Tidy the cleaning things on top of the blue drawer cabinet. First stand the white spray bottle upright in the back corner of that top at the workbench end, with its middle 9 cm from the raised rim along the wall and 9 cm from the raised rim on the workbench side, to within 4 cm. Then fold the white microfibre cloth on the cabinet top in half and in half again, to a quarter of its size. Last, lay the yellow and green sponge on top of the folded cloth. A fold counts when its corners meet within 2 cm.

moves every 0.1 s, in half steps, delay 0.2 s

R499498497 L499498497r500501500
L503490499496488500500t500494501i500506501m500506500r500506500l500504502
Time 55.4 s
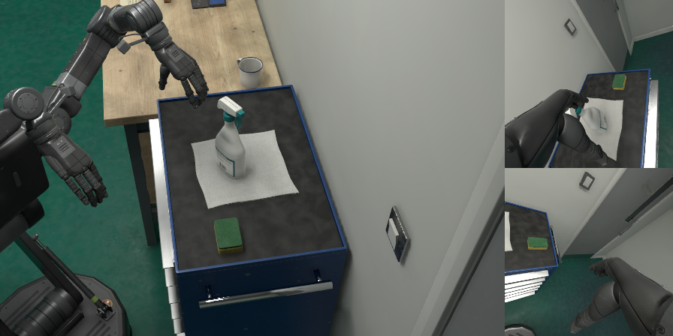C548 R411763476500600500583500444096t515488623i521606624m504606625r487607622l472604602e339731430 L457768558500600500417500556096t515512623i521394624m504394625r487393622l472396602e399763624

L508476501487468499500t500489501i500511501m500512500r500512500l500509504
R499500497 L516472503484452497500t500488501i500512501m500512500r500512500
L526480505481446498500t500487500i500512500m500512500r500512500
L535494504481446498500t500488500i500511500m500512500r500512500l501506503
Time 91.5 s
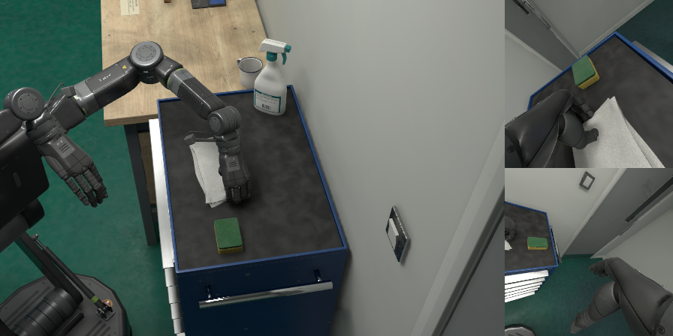C548 R411763476500600500583500444096t515488623i521606624m504606625r487607622l472604602e339731430 L489838532497600509470490595020t515471624i521437626m504436625r488440622l472436609e430778604

L495504507t500495500i500506500m500505500r500506500l500505500
L495504507t500495500i500506500m500505500r500506499l500505500
L497506507i500507499m500505500r500506499l500505500
L497506507t500495500i500508499m500505500r500506500l500505500
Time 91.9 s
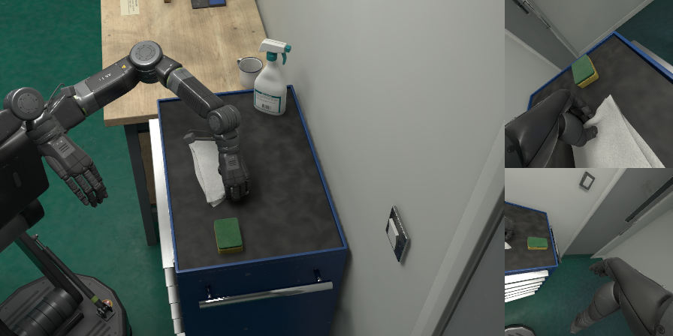C548 R411763476500600500583500444096t515488623i521606624m504606625r487607622l472604602e339731430 L489838533497600509470490595009t515466624i521443626m504441625r487447622l472442609e429779605

L497506507t500496500m500505500r500505500l500505500
L494506508t500499500i499503499m500506500l500505500
L495506507m500507499l501504500
Lm500507499
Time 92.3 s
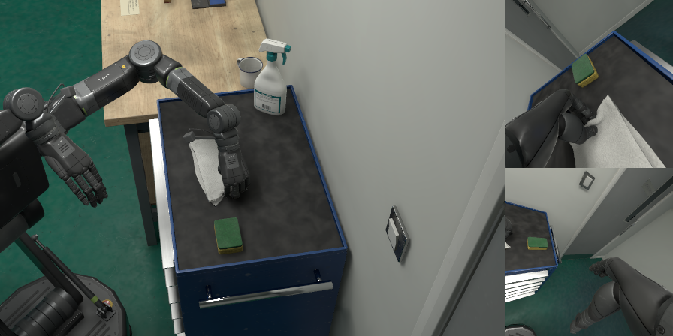C548 R411763476500600500583500444096t515488623i521606624m504606625r487607622l472604602e340731430 L489838534497600509470490595006t514467625i522445627m504445626r487452622l472448609e429779605

Lt501494499i500505499m501503499
Lt502481494i499511496m501505497
Lt504469488i498518493m501508495
Lt505461482i498522490m501511494
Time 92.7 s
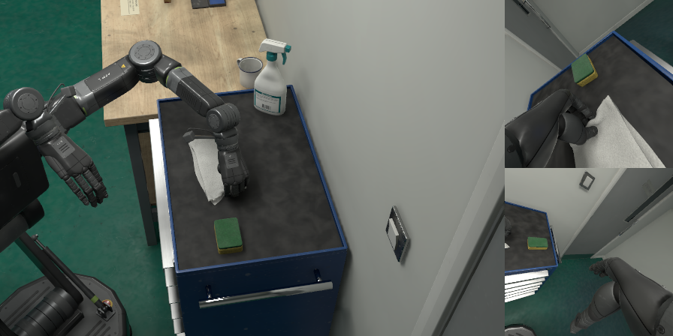C548 R411763476500600500583500444096t515488623i521606624m504606625r487607622l472604602e340731430 L488838535497600509470490595005t514467625i521446627m504447627r487453622l473451609e429779606

L497504501
L499496502
L497486501m501512494
L494466508496500498500
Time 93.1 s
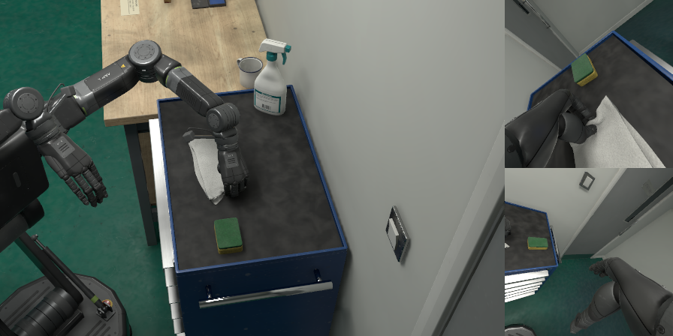C548 R411763476500600500583500444096t515488623i521606624m504606625r487607622l472604602e340731430 L488838535497600509470490595002t514464625i520446626m504447626r487453622l473451609e428779606

L490444518490500498500
L484428537483500495500
L479424554479500493500
L475426570477500492500
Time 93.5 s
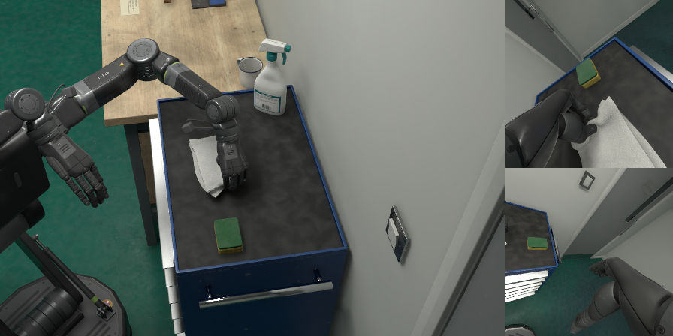C548 R411763476500600500583500444096t515488623i521606624m504606625r487607622l472604602e339731430 L487829538499600503469496595002t515464625i521446626m506447627r487453622l473451609e425781611

L472430575477500492500
L470446581473500493500
L467468586469502491500
L468496591467502490500
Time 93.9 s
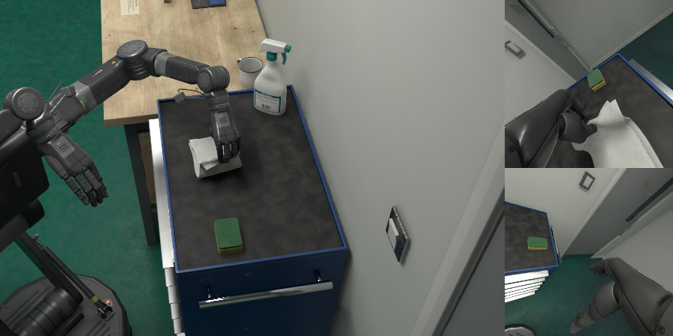C548 R411763476500600500583500444096t515488623i521606624m504606625r487607622l472604602e339731430 L482815553505599486470515594002t515463625i521446627m506447627r487453622l473451609e414794623

L469514589467500490500e433604526
L478516562476500494500
L489508526488500497500
hold
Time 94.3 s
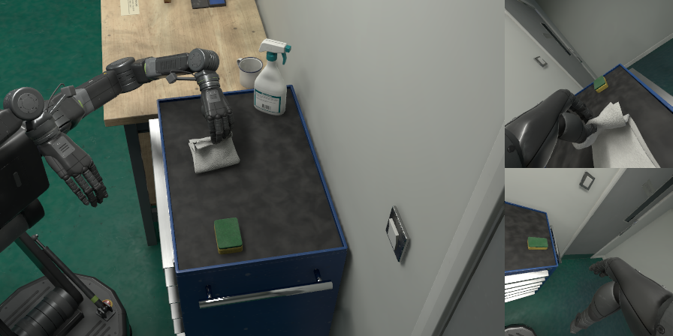C548 R411763476500600500583500444096t515488623i521606624m504606625r487607622l472604602e339731430 L477816569511593465471536589002t515463625i521446627m506446627r487453622l473451609e402813628

hold
L501498498502500501500
hold
L498506506496500498500
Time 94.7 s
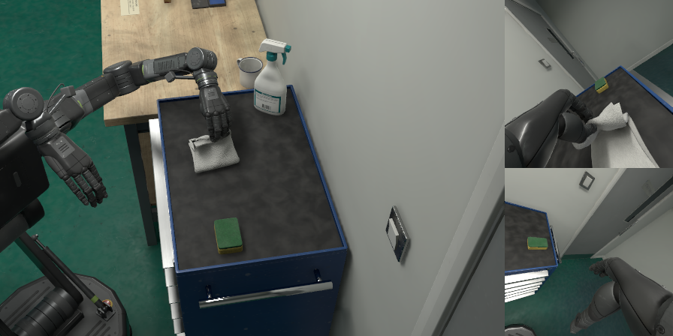C548 R411763476500600500583500444096t515488623i521606624m504606625r487607622l472604602e339731430 L477816569511593464472537588002t515463625i521445627m506446627r487453622l473451609e402814628

L495524522486500496500
L492540538479500493500
L492548544475500492500
L492548538477502492500
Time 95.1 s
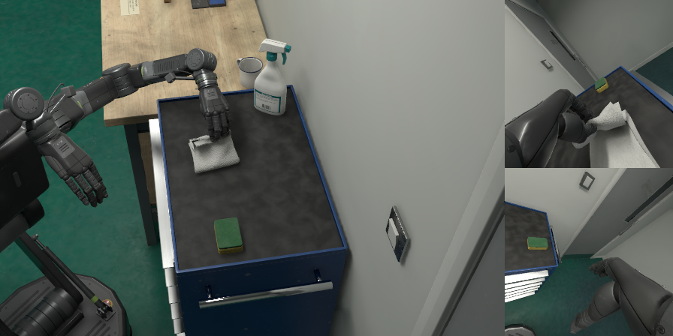C548 R411763476500600500583500444096t515488623i521606624m504606625r487607622l472604602e339731430 L476821573513590458472544585002t515463625i521445627m506446627r487453622l473451609e398820628

L495542526485502496500e476534496
L496534514493500497500
L498532506496500498500
L497528501496500498500t504468484i499522490m499512493r500499500l499499500
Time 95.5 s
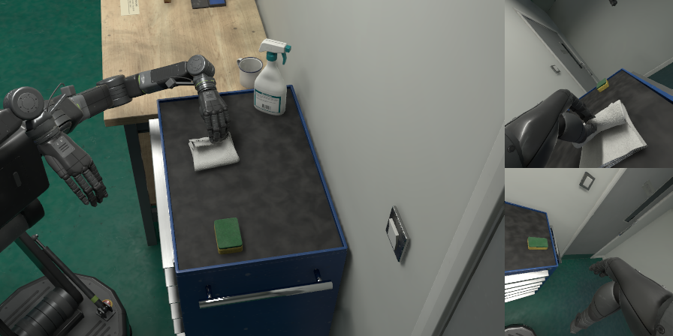C548 R411763476500600500583500444096t515488623i521606624m504606625r487607622l472604602e339731430 L476829579516583447475555580002t515462624i521445627m506446627r487453622l473451609e393828627

Lt502481492i500510496m498504496r500493501l499494501
L500504500t501500498i501495499m498492499r500487501l499488501
Lt500510500i501489499m498489499r500485500l500482500
Lt500512500i500487499m499490498r501490499
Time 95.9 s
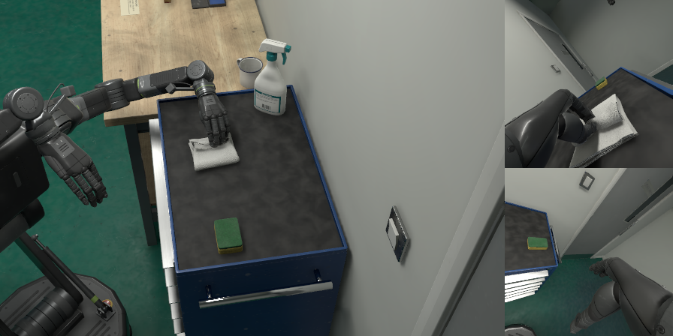C548 R411763476500600500583500444096t515488623i521606624m504606625r487607622l472604602e339731430 L475833579517582446475557579007t515463623i521441627m504441627r487444622l472443610e392830626

Lt500512501i499491498r500492499l500492499
Lt500505500i500498499m500498499r500495500l501497500
Lt500501500i500502500
L497498503504500502500t500499500
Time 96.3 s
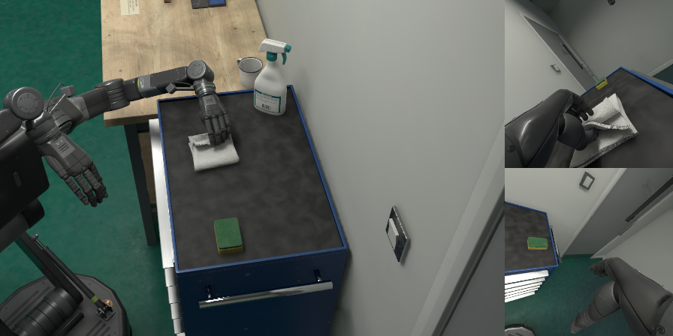C548 R411763476500600500583500444096t515488623i521606624m504606625r487607622l472604602e339731430 L475833579517582446475557579027t515474624i521432625m504433625r488434622l472431609e392830626

L492498518514500504500
L488496532521500507500
L486494538527500509500m500499500l500501500
L487486536528498510500i500501500r500501500
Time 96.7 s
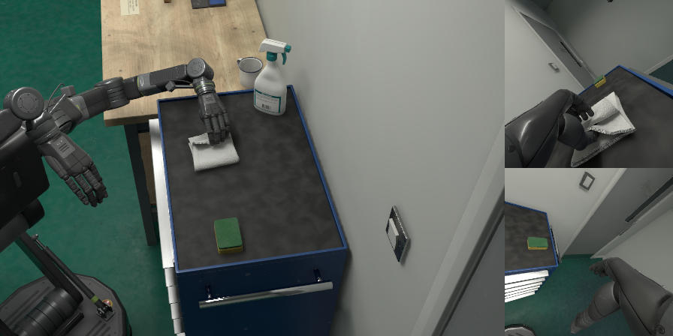C548 R411763476500600500583500444096t515488623i521606624m504606625r487607622l472604602e339731430 L474833583515587452474550583025t515474624i521433626m504433625r487433622l473431610e391828627

L490464524528496510500t500502500i500498500m500497500r500498500l500498500
L494442513527492509500t500506500i500494500m500495500r500494500l500494500
L497426501525490508500t500507500i500492500m500494500r500492500l500492500
L499434497519492506500e522456505
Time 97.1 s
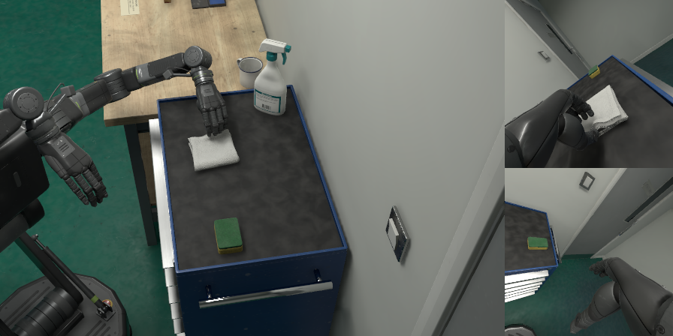C548 R411763476500600500583500444096t515488623i521606624m504606625r487607622l472604602e339731430 L472828590510595470469532589029t515475624i521432626m504430625r487431622l473429610e393821630

L500460496
L499486497504498502500
L501498498
hold
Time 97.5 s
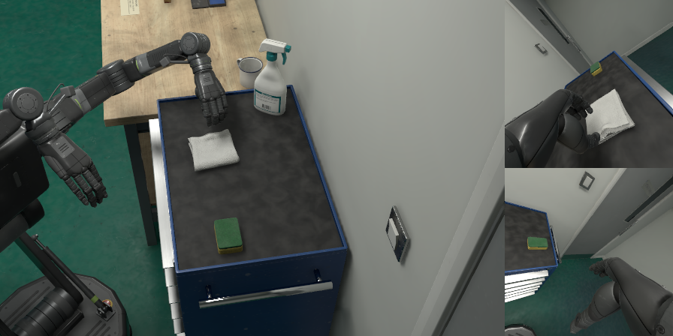C548 R411763476500600500583500444096t515488623i521606624m504606625r487607622l472604602e339731430 L472819590509597478464523591039t515480624i521426626m504426625r487426622l473424610e396815630

L501498494t500502500i500499500m500498500r500498500l500498500
L506498455501482503500t500507500i500493500m500492500r500493500l500492500
L516498407504460506500t500513500i500488500m500487500r500487500l500487499
L522498372505446509500t500516500i500484500m500484500r500485500l500485498
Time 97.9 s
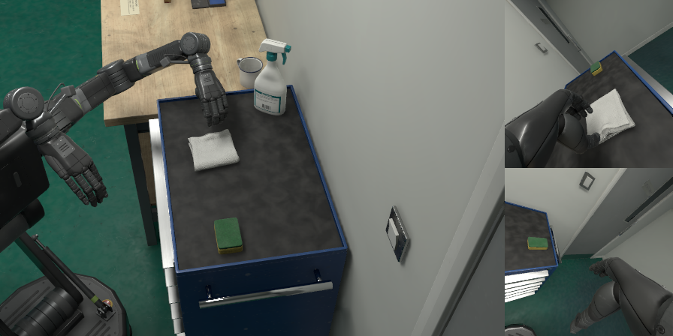C548 R411763476500600500583500444096t515488623i521606624m504606625r487607622l472604602e339731430 L473819588509597479461523589044t515483624i521424626m504423625r487423622l473421610e396815630

L525498361505442509500t500518500i500483500m500483500r500483500l500486496
L525500361505442509500r500488500
L526500363505442509500l500495498
L526500363503442508500
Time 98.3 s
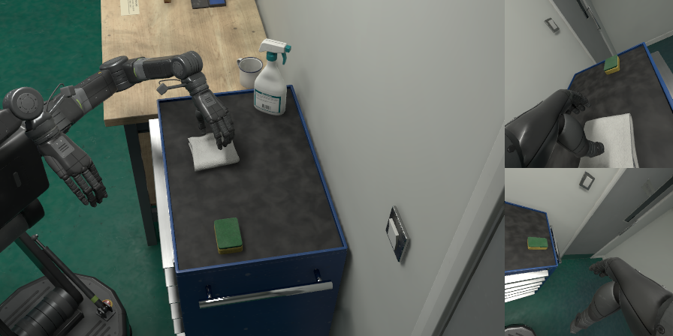C548 R410763476500600500583500444096t515488623i521606624m504606625r487607622l472604602e339731430 L477819563509599486429516569084t515503624i521404626m504404625r487403622l472403606e402808629

L526498363503442508500
L524498362505442509500
L525498361505440509500e607384378
L526500363506442507500e593388355
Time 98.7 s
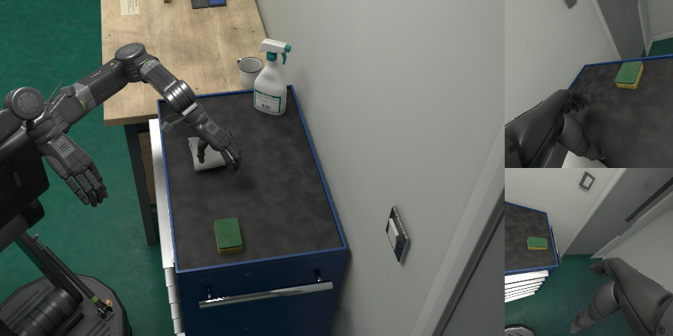C548 R411763476500600500583500444096t515488623i521606624m504606625r487607622l472604602e339731430 L483820533506600494405507532087t515505624i521403626m504402625r487402622l472401605e420787617

L526500363503442508500e579398331
L525500371506444507500e560418325
L521508380504448506500
L515526400503464503500
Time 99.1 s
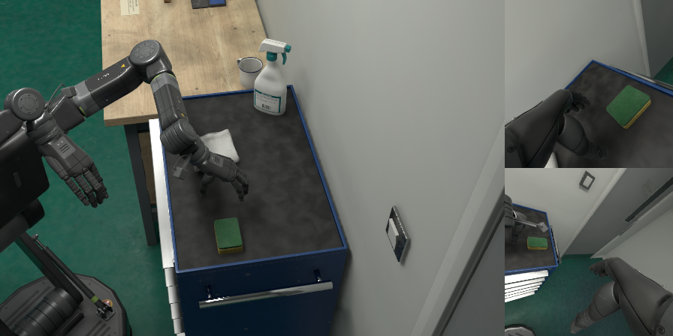C548 R411763476500600500583500444096t515488623i521606624m504606625r487607622l472604602e339731430 L487820510501600498400501498087t515505624i521403626m504402625r487402622l472401605e436767585

L512540422
L505534457
hold
hold
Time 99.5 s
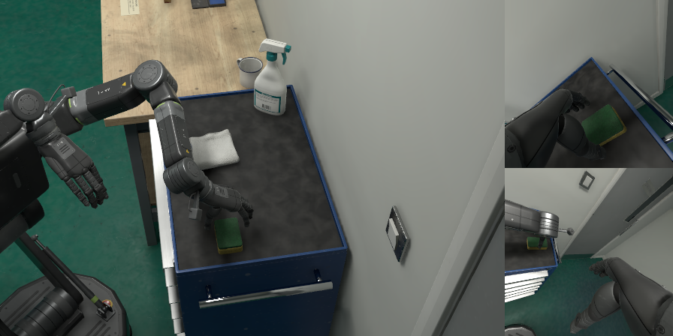C548 R411763476500600500583500444096t515488623i521606624m504606625r487607622l472604602e340731430 L490828493500600500402500482087t515505624i521403626m504402625r487402622l472401605e440766564

L497496501
hold
L499504497
L496520498
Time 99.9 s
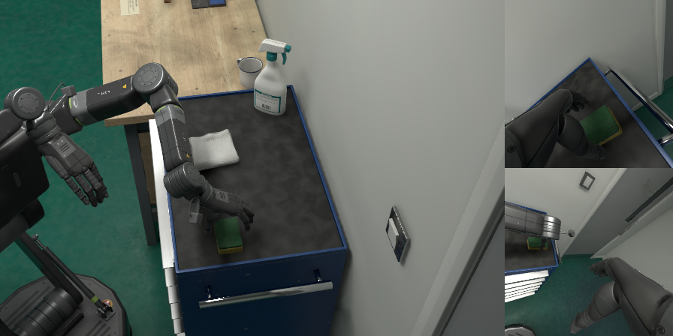C548 R411763476500600500583500444096t515488623i521606624m504606625r487607622l472604602e340731430 L490827494500600500402500482087t515505624i521403626m504402625r487402622l472401605e441766563

L497536501
L497544503
L497536501500502500500
L496520500
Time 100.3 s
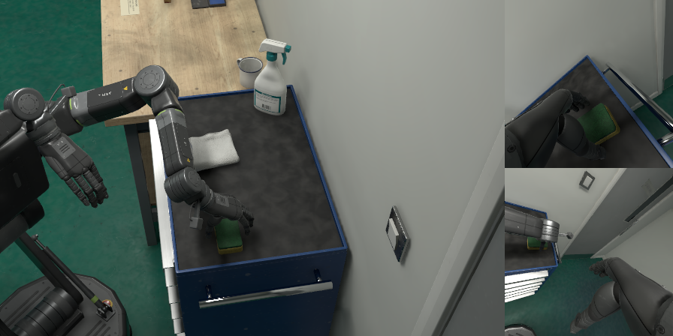C548 R411763476500600500583500444096t515488623i521606624m504606625r487607622l472604602e340731430 L490834494500600500402500482087t515505624i521403626m504402625r487402622l472401605e441768563

L496504498
hold
Lt500494500i500503499m500505500r500503500l500503502
Lt500489500i500509499m500511500r500509500l500508503
Lt500487500i500511500m500513500r500511500l500509503
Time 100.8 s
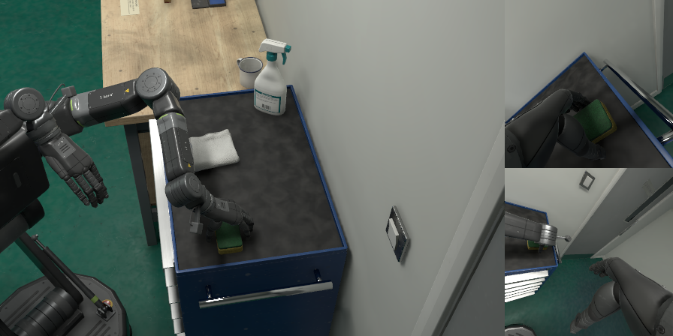C548 R411763476500600500583500444096t515488623i521606624m504606625r487607622l472604602e340731430 L490837494500600500401500483087t515505624i521403626m504402625r487402622l472402605e442769563

Lt500488500i500513500m500512500r500511500l500508502
Lt500496500i500504500m500501500r500508500l500507501
Lt501487500i500508500m500503500r500507500l500507501
Lt502473496i499514499m500506499r500506500l500506500
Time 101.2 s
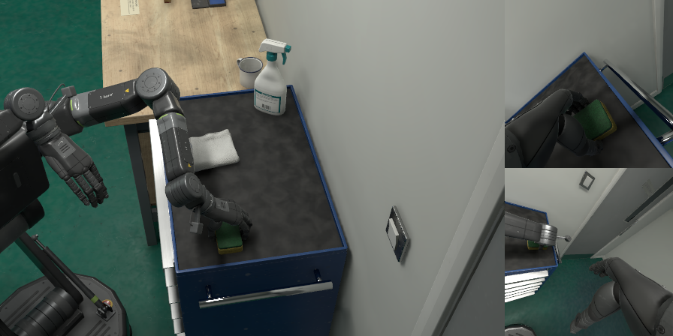C548 R411763476500600500583500444096t515488623i521606624m504606625r487607622l472604602e340731430 L490837494500600500401500483061t515491624i521416625m504416625r487414622l472412609e442769563

Lt502464493i499519498m500510499
L497490501t502469492i500519497m500511498r500507500l500505500
L497470507t501479495m500510499r500509499l500507500
L494450513t500491498i500511499r500511499l500509500
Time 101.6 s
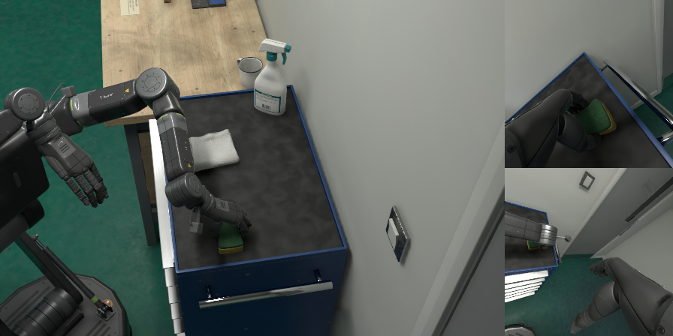C548 R411763476500600500583500444096t515488623i521606624m504606625r487607622l472604602e340731430 L490837494500600500401500483036t517473623i520424625m504421625r487419622l472419609e442769563

L494440515t499497500i500507500r500509499l500508500
L494448513t499499500i500505500m500504500r500508500l500506500e492486518
L495468507t498498500i500504500e498498510
Lt498497500m500502501e501504503
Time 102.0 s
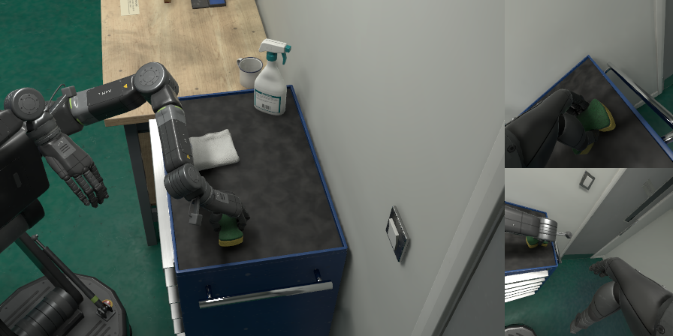C548 R411763476500600500583500444096t515488623i521606624m504606625r487607622l472604602e340731430 L490828496500600500402500483032t517475624i521428625m504427624r487428622l472428609e440765567

Lt498496499i500503499
Lt499495499i500503499r501504499l501501500
Lt499495499
L497496503i500503500l500501500
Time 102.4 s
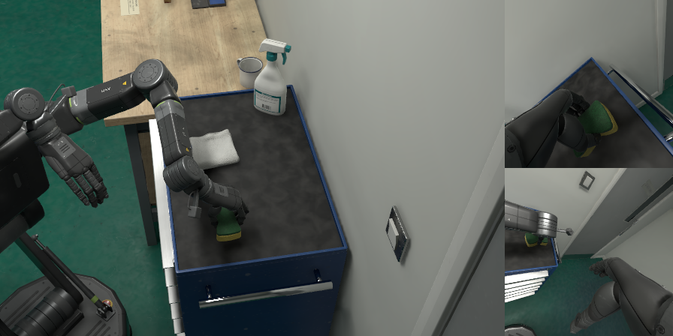C548 R411763476500600500583500444096t515488623i521606624m504606625r487607622l472604602e340731430 L490825497500600500401500483040t516482625i521427625m504427626r487430622l472430609e440765567

L492496540l500501500
L483492586500502500500t499493500
L477490621e467496618
L474490628500504500500t499493499e458504623
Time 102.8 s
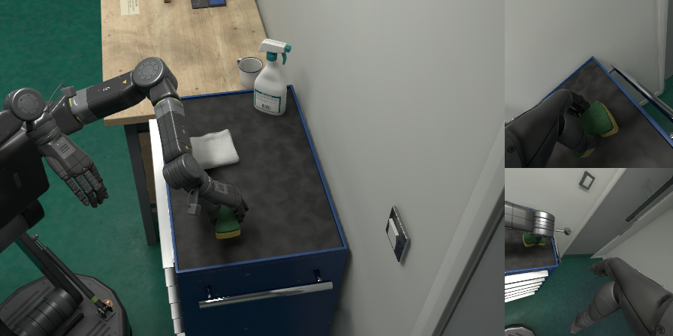C548 R411763475500600500583500444096t515488623i521606624m504606625r487607622l472604602e340731430 L489825504500600500401500483042t516484625i521426626m504427626r488431622l472431609e439766575

L474490626500504500500e454524624
L475492624502504501500e450548622
L476492622502504501500e445568618
L475492624502504501500
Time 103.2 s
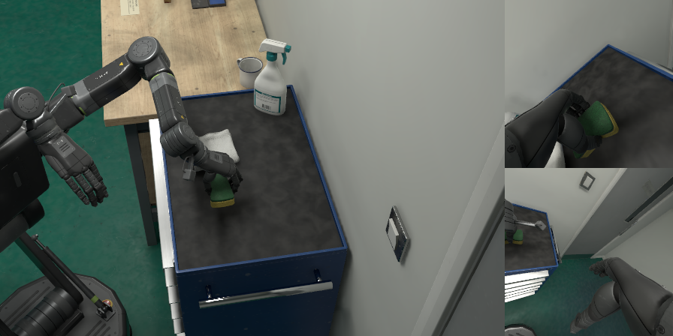C548 R411763476500600500583500444096t515488623i521606624m504606625r487607622l472604602e339731430 L484823530500600499401500486043t516485625i521426626m504427626r488431622l472431609e430770600

L475490624
L475492624500504500500
L478498617
L481508605502502501500
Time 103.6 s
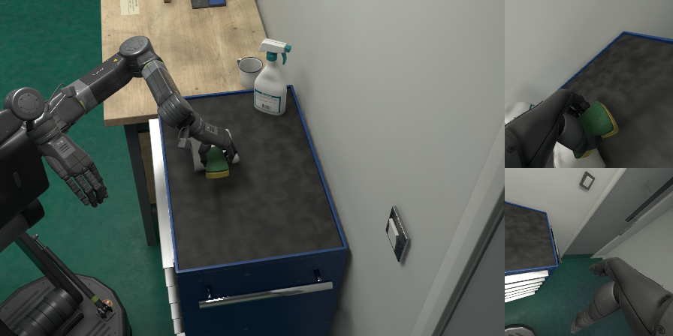C548 R411763476500600500583500444096t515488623i521606624m504606625r487607622l472604602e339731430 L479822558500600499401500489043t516485625i521426626m504427626r488431622l472431609e417789620

L484524578
L490536550
L495540522
L499534508
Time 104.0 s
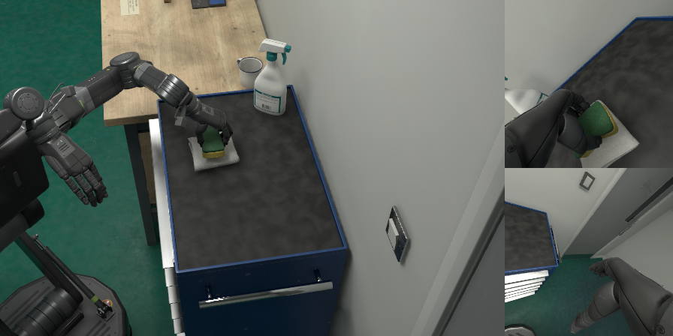C548 R411763476500600500583500444096t515488623i521606624m504606625r487607622l472604602e339731430 L477827571500600499401500489043t516485625i521426626m504427626r488431622l472431609e406807627

L499520502
hold
hold
hold
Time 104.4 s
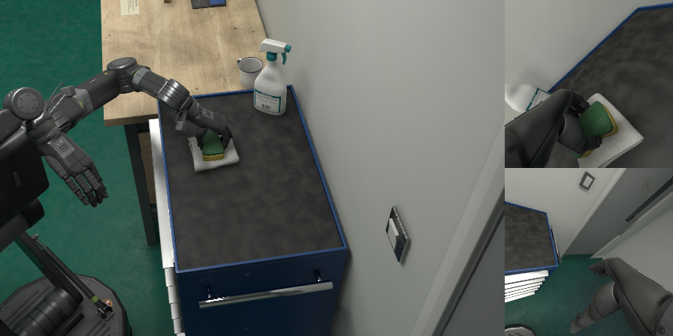C548 R411763476500600500583500444096t515488623i521606624m504606625r487607622l472604602e339731430 L476832573500600500401500489043t516485625i521426626m504427626r488431622l472431609e404810627

hold
hold
L502498496
hold
L502498496
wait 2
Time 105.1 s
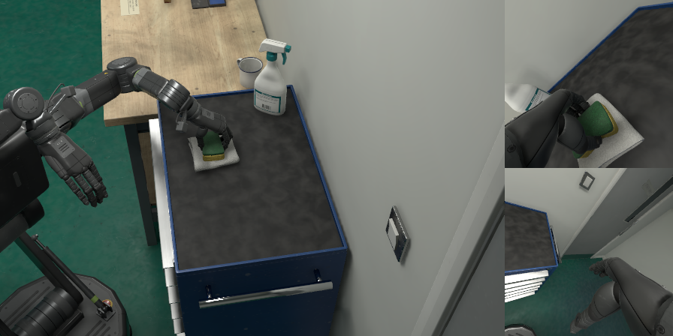C548 R411763476500600500583500444096t515488623i521606624m504606625r487607622l472604602e339731430 L477832573500600500401500489043t516485625i521427626m504427626r488431622l472431609e405810627

Li500503500m500501500
Lt499496500i500499500m500497500r500498500l500496501
Lt499505500i500490500m500488500r500487501l499485501
Lt499513500i500483500m500483500r500483501l499477498
Lt499513499i500484499m501483499r500480499l500482497
Lt499511499i500489499m501490499r500485498l501490498
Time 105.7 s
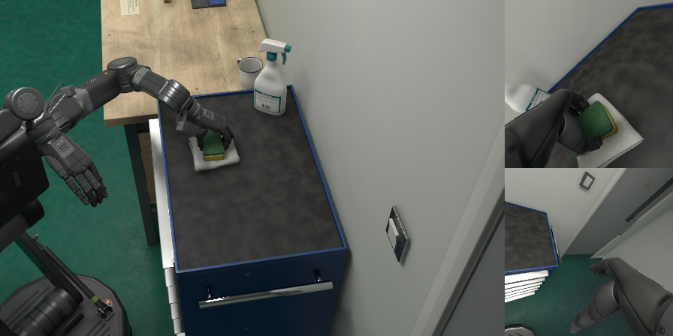C548 R411763476500600500583500444096t515488623i521606624m504606625r487607622l472604602e339731430 L477832573500600500401500489060t516492625i521416626m504416626r487420623l471417610e405810627

Lt500504499i500496499r500491499
Lr500497500
L499496497t500499500l500498499
L499480497r500501500
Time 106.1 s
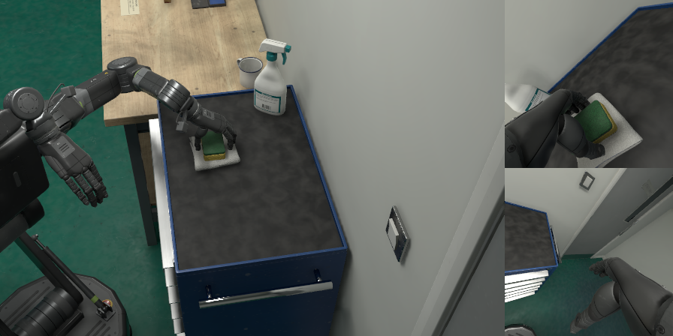C548 R411763476500600500583500444096t515488623i521606624m504606625r487607622l472604602e339731430 L477832573500600500401500489079t515500624i521407625m504406625r487405622l472407608e405810627

L499458497
L497442497l501500500
L495438496500502500500l501500500
L489428489
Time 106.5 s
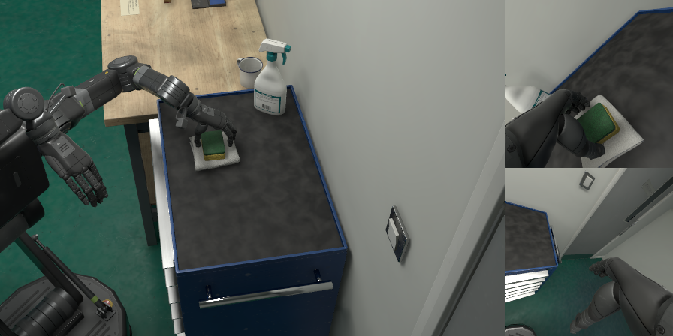C548 R411763476500600500583500444096t515488623i521606624m504606625r487607622l472604602e339731430 L477825572500600500401500489078t515500624i521407625m504406625r487406622l472405607e407807626

L480416481
L471408470l499500500
L467408466
L474434474
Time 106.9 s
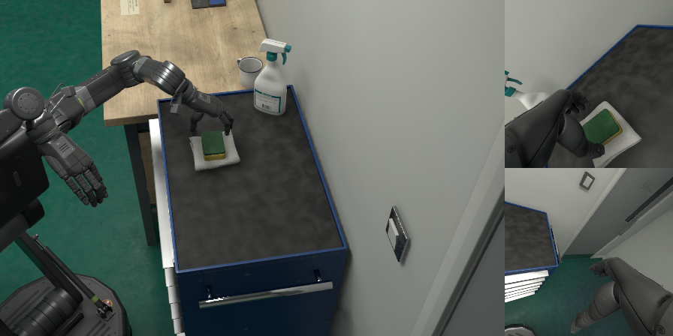C548 R411763476500600500583500444096t515488623i521606624m504606625r487607622l472604602e339731430 L473808569500600500400500490078t515500624i521407625m504406625r487406622l472405607e411799625

L487468486l500501501
hold
Ll501500500
Ll500499500
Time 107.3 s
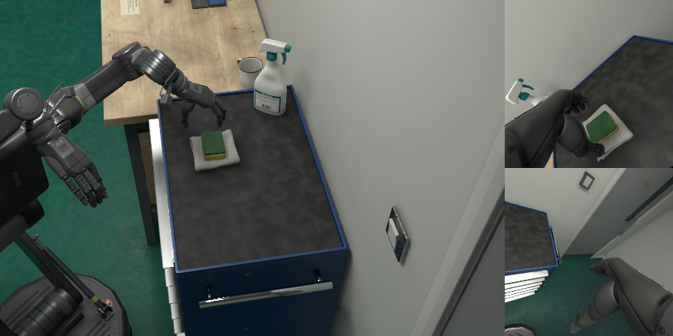C548 R411763476500600500583500444096t515488623i521606624m504606625r487607622l472604602e339731430 L470802566500600500400500490078t515500624i521407625m504406625r487406622l472406607e413793623

hold
hold
hold
hold
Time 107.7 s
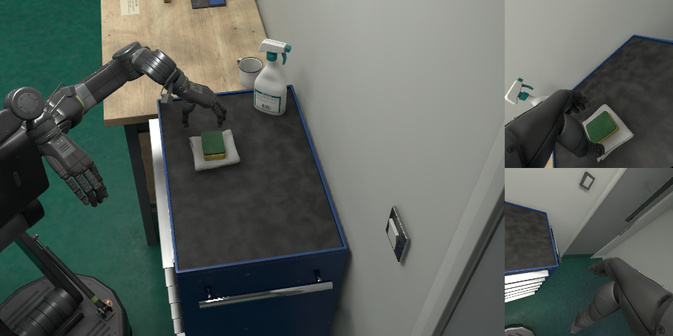C548 R411763476500600500583500444096t515488623i521606624m504606625r487607622l472604602e339731430 L470802566500600500400500490078t515500624i521407625m504406625r487406622l472406607e413793623

hold
hold
hold
hold
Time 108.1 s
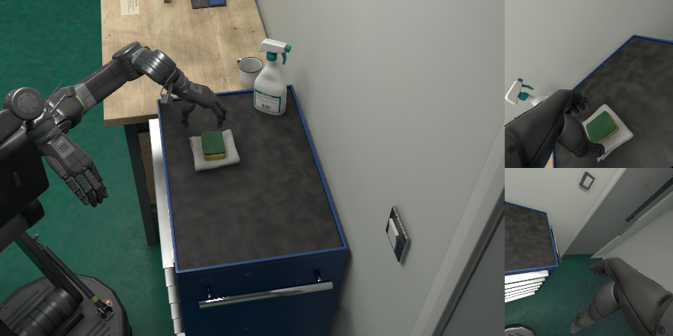C548 R411763476500600500583500444096t515488623i521606624m504606625r487607622l472604602e339731430 L470802566500600500400500490078t515500624i521407625m504406625r487406622l472406607e413793623

hold
hold
hold
hold
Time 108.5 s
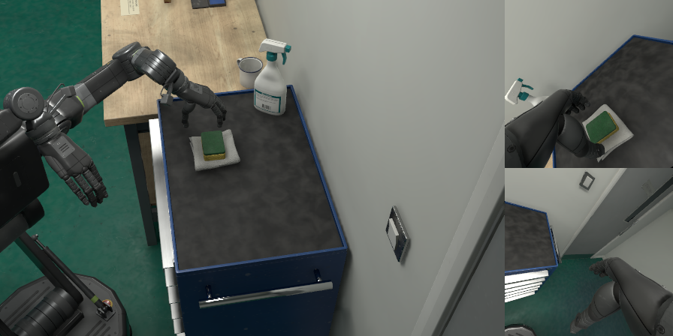C548 R411763476500600500583500444096t515488623i521606624m504606625r487607622l472604602e339731430 L470802566500600500400500490078t515500624i521407625m504406625r487406622l472406607e413793623

done
